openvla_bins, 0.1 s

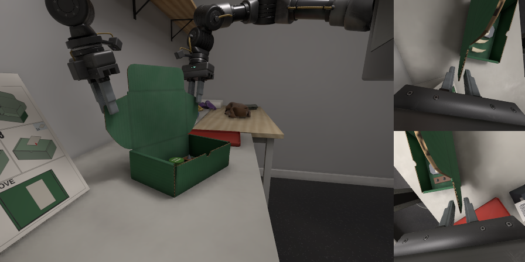R -7 -109 749, -9 100 -3, -82 -6 57, 22. L -205 -54 503, 19 90 39, 78 11 -62, 22. Base. Camera 1052, 1 -97 -22

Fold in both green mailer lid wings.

128 128 128 128 128 128 51 128 128 128 128 128 128 52 128 128 128
